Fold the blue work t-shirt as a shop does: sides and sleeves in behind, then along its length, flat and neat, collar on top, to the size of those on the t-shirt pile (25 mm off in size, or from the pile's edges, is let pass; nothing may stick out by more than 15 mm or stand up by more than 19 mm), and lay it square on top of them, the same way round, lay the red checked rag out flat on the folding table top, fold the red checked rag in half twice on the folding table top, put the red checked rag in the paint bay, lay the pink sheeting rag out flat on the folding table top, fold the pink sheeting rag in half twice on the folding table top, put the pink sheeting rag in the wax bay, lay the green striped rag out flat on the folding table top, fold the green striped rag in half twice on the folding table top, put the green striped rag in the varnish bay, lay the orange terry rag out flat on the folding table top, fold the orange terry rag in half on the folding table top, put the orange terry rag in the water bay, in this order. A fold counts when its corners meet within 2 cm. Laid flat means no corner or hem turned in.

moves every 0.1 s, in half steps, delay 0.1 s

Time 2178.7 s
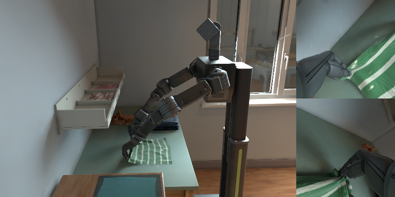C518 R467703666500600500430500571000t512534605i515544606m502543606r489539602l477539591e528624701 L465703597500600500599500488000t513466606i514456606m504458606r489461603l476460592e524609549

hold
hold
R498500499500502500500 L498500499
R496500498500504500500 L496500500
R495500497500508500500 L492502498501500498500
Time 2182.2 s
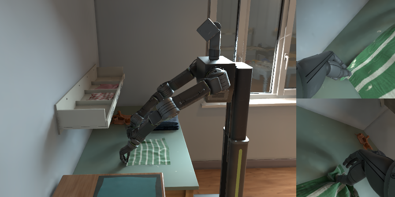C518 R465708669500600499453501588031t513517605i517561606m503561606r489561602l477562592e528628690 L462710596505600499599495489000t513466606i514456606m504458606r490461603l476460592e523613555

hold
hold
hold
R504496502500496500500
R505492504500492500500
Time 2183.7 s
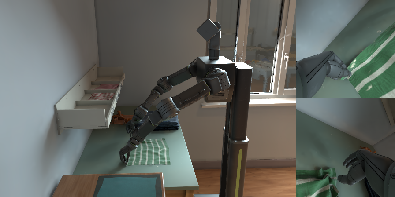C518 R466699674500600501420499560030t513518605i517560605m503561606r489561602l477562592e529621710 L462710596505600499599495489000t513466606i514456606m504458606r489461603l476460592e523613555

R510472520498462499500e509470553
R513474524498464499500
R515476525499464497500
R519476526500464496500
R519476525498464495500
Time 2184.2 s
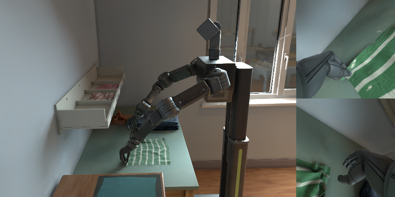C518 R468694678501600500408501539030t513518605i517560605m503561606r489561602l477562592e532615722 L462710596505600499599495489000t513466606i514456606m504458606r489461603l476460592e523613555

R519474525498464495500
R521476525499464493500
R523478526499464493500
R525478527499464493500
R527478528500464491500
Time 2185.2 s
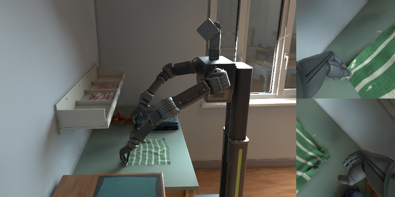C518 R478686689512599502401512490030t513518605i517560605m503561606r489561602l477563592e541603739 L462710596505600499599495489000t513466606i514456606m504458606r489461603l476460592e523613555

R515488511500484496500
hold
hold
hold
R503498499
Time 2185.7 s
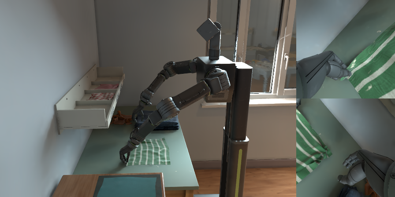C518 R480685691514599503402514483030t513518605i517560605m503561606r489561602l477563592e543601741 L462710596505600499599495489000t513466606i514456606m504458606r490461603l476460592e523613555

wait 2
R512502499
R521504499499500502500
R534510494498498504500
R546514491499498506500
R561520489498496508500
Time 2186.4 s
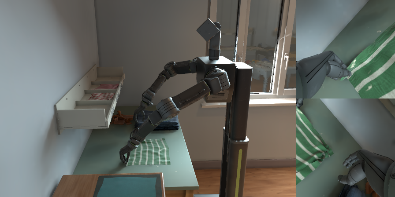C518 R484686690512599502402512482030t513518605i517560605m503561606r489561602l477563592e545602743 L462710596505600499599495489000t513466606i514456606m504458606r489461603l476460592e523613555

R572522487498496510500
R578524488498496510500
R579524486497496512500e538520518
R579526486497496512500
R582526485498496510500
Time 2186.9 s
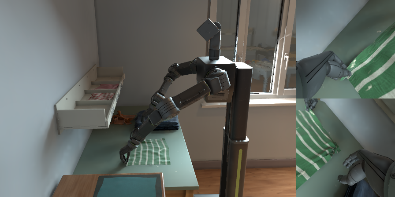C518 R499691688504600501402504479030t513518605i517560605m503561606r489561602l477563592e554606747 L462710596505600499599495489000t513466606i514456606m504458606r489461603l476460592e523613555

R581526487498496510500
R583526488498496510500
R583526488497494512500
R581526487498496510500
R575522486498496510500
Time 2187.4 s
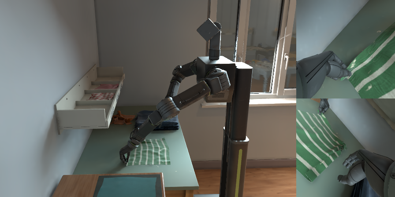C518 R515697686496600499403496476030t513518605i517560605m503561606r489561602l477563592e563612750 L462710596505600499599495489000t513466606i514456606m504458606r490461603l476460592e523613555

R563520488497496507500
R551514491497496505500
R536510493497498505500
R522506495e503504499
hold
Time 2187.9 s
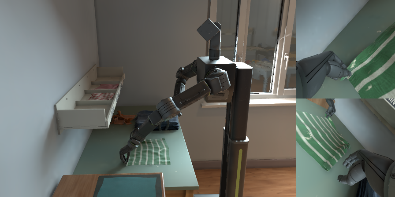C518 R525700684492600497404492474030t513518605i517560605m503561606r489561602l477563592e568614751 L462710596505600499599495489000t513466606i514456606m504458606r489461603l476460592e523613555

hold
R503500499
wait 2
R499498497501496498500
R494498495502492496500
R485498491503488493500
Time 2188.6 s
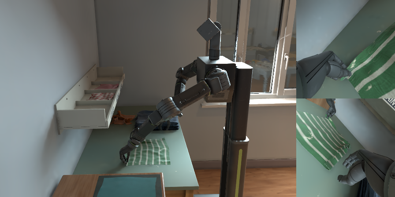C518 R525700684492600497404492474030t513518605i517560605m503561606r489561602l477563592e567614750 L462710596505600499599495489000t513466606i514456606m504458606r489461603l476460592e523613555

R475498486505482489500
R468498483507478486500
R463498480508472484500
R461498475508470482500
R459498474508468482500
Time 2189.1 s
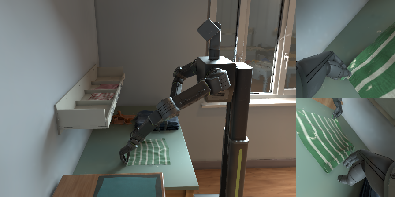C518 R519700681501600501409502460030t513518605i517560605m503561606r489561602l477563592e559612748 L462710596505600499599495489000t513466606i514456606m504458606r489461603l476460592e523613555

R458498472508470482500
R458496472508470482500
R458496472508472484500e419464456
R457496473508472484500
R459498474507474486500
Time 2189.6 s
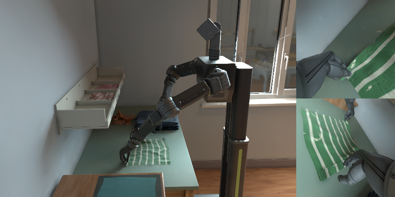C518 R511700676513599508420516441030t513518605i517560605m503561606r489561602l477563592e544606740 L462710596505600499599495489000t513466606i514456606m504458606r489461603l476460592e523613555

R458498476507476486500e430466443
R459498474506478487500e441476446
R459496474505480489500e451486449
R459496474504484491500e463496456
R459496474503488493500e472506460
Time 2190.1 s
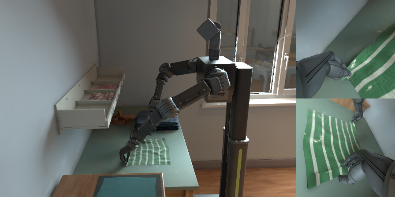C518 R502700671521597516433526430030t513518605i517560605m503561606r489561602l477563592e532601730 L462710596505600499599495489000t513466606i514456606m504458606r489461603l476460592e523613555

R460500472e480514467
R464506474e481518465
R469516477e483522466
R475524482
R481532484
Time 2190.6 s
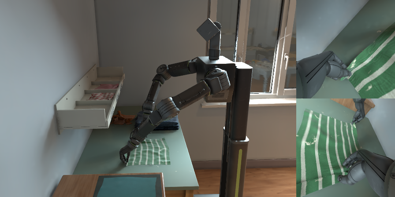C518 R494702666523596518437528428030t513518605i517560605m503561606r489561602l477563592e528605723 L462710596505600499599495489000t513466606i514456606m504458606r489461603l476460592e523613555

R485538491
R492540503
R496538514
R500526529
R502512538
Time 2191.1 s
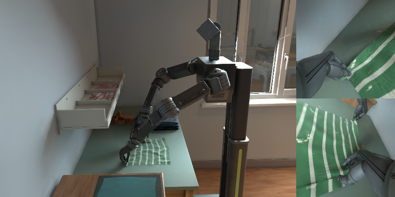C518 R491710666523596518437528428030t513518605i517560605m503561606r489561602l477563592e528610719 L462710596505600499599495489000t513466606i514456606m504458606r489461603l476460592e523613555

R504502544
R505498546
R505498542
R505498536
R503500526
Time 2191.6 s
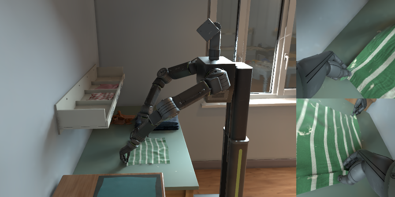C518 R491710675522596517437528428030t513518605i517560605m503561606r489561602l477563592e531609724 L462710596505600499599495489000t513466606i514456606m504458606r489461603l476460592e523613555

R502500519
R501500512
hold
hold
hold
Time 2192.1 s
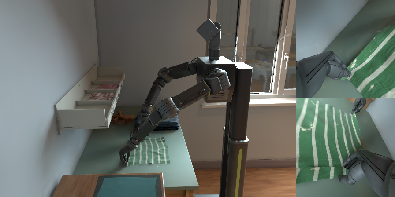C518 R491711678522596517437528428030t513518605i517560605m503561606r489561602l477563592e532609725 L462710596505600499599495489000t513466606i514456606m504458606r489461603l476460592e523613555

L502498496t502475489
Rm500499499 L501498494t501484493i503508497m500501498r499496500l499496501
L498496490t500501498i503496500m500491500r500489501l499489501
L495492487t499512499i502487500m500487500r499482500l499480501
L492490483t498514499i502484500m500488500r500487500l501485500
L491488482i501486498m500490499r501493499l501492499e503498493
